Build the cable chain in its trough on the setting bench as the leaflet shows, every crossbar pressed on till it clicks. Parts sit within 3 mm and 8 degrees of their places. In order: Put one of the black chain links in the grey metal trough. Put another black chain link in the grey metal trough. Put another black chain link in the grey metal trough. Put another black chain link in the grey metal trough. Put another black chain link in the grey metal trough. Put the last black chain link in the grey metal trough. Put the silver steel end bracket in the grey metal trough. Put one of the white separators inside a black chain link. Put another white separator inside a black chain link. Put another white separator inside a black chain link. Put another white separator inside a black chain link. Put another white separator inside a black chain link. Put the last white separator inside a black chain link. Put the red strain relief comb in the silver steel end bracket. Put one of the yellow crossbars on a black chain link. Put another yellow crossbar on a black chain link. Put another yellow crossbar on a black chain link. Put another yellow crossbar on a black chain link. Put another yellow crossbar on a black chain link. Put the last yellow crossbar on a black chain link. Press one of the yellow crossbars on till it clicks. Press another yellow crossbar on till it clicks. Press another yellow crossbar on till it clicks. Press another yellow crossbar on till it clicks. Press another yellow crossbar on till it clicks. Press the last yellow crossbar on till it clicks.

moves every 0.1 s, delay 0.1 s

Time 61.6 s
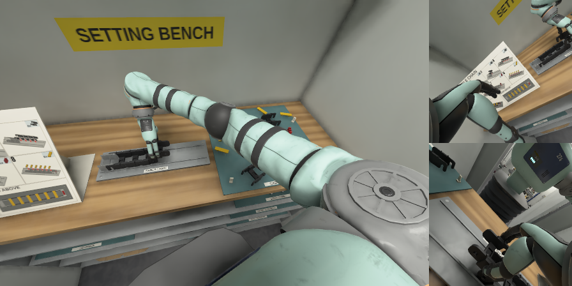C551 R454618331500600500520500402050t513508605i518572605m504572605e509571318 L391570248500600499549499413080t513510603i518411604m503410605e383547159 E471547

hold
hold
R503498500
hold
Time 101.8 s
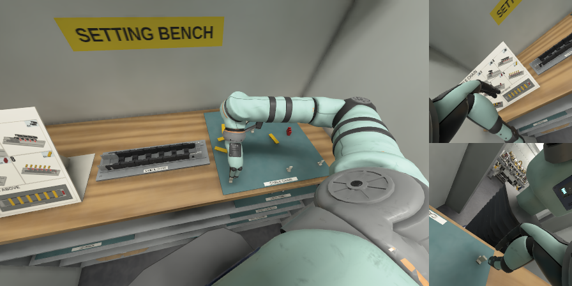C551 R520617308500600500496500400007t513525604i513553605m505537562e589566321 L391570248500600499549499413080t513510603i518411604m503410605e382547159 E471547

hold
R500508499500499500500
R500516499500498500500
R501518499
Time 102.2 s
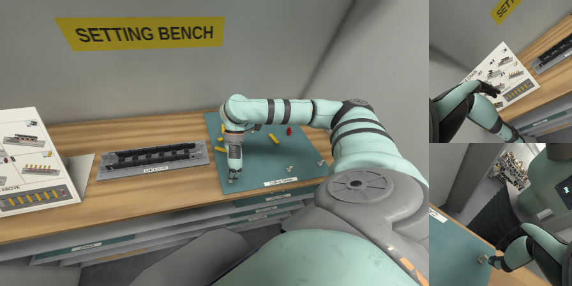C551 R520620308500600500497500400007t513525605i513553605m505537563e589567321 L391570248500600499549499413080t513510603i518411604m503410605e382547159 E471547

R501516499
R501511500
R501506499
R501502499500500500500
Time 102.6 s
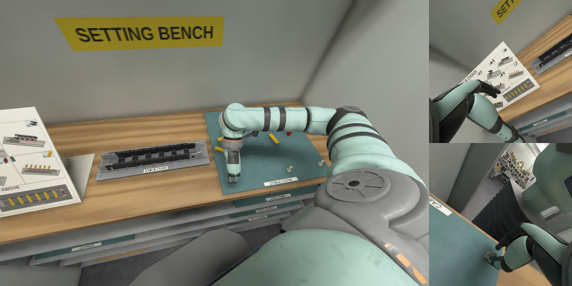C551 R520626308500600500497500400007t513525605i513553605m505537563e588572320 L391570248500600499549499413080t513510603i518411604m503410605e382547159 E471547

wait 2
Rt500503500i500498500
Rt500505500i500496500
Rt500505500i500496500
Rt499505500i500495500
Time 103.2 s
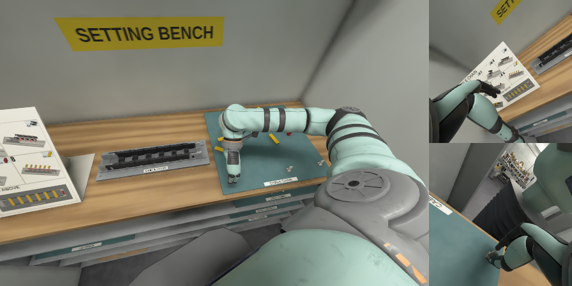C551 R520627308500600500497500400003t513528605i513551605m505537563e588572320 L391570248500600499549499413080t513510603i518411604m503410605e382547159 E471547

Rt499505500i500495500
Rt500505500i501495500
Rt500505500i501495500
Rt501503499i501497499
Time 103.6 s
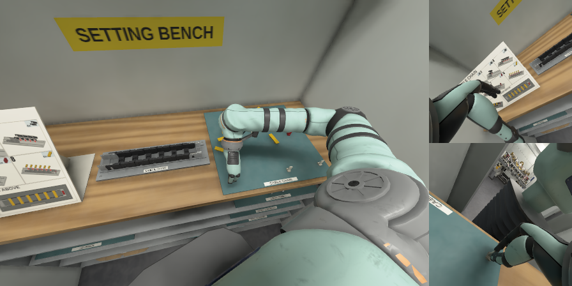C551 R520627308500600500497500400000t512532605i513547606m505537563e588572320 L391570248500600499549499413080t513510603i518411604m503410605e382547159 E471547

Rt501507497i501493497m500500498
Rt501508497i501491496m500500497
R500497499i501494497
R500487499t501509497i501496498m500500497
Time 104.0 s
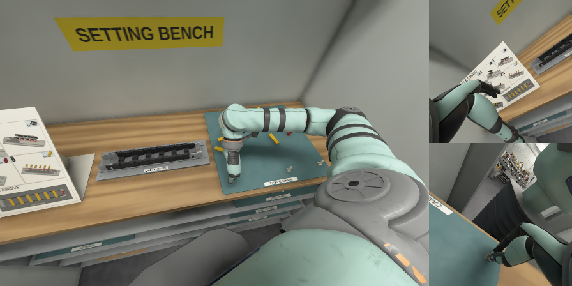C551 R520626308500600500497500400000t512531605i514543605m505537560e588572320 L391570248500600499549499413080t513510603i518411604m503410605e382547159 E471547

R500474500500502500500i501496498
R495462502500510500500i500496498m500500497
R487456505499520500500
R469470511499529500500
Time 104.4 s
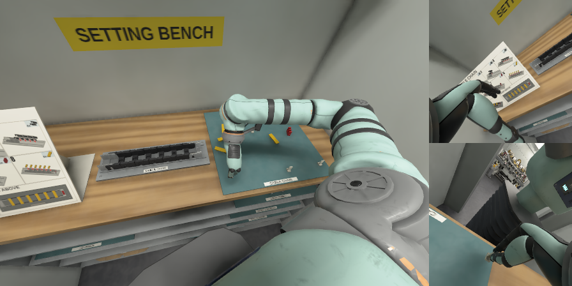C551 R518614309500600500486500401000t512531605i514543605m505537557e589563321 L391570248500600499549499413080t513510603i518411604m503410605e382547159 E471547

R453488518499535501500t502510497i501496498m500500498
R448497520499538501500
R451499519499538501500
R454499518500538502500i501496498m500500498e483513505
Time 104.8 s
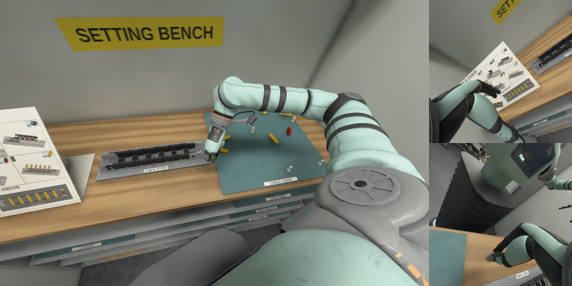C551 R501608316500600499444499417000t512531605i514543605m505537555e583565325 L391570248500600499549499413080t513510603i518411604m503410605e382547159 E471547

R456499517500538502500
R457499516500538503500
R458499515501539503500i500496498m500501499
R458498515501539502500
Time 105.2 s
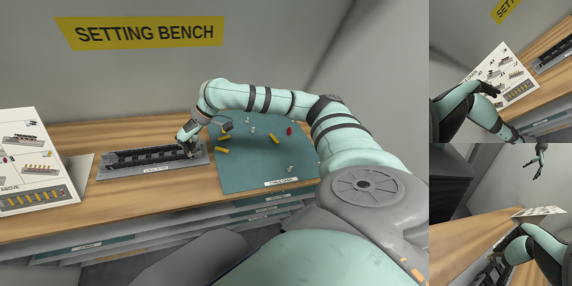C552 R481608324499600498408498461000t512531605i515543605m505537554e574569327 L391570247500600499549499413080t513510603i518411604m503410605e382547159 E471547

R458498515501538502500e468507506
R458499515501538502500
R457499514502538503500
R456499512502539503500
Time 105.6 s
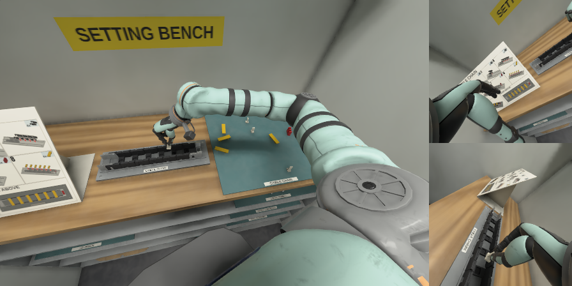C551 R460608332497600500403497525000t512531605i514543605m505538553e555571331 L391570248500600499549499413080t513510603i518411604m503410605e382547159 E471547

R455499510502539502500
R452499507502538501500
R450498501502538501500
R451498486503539501500
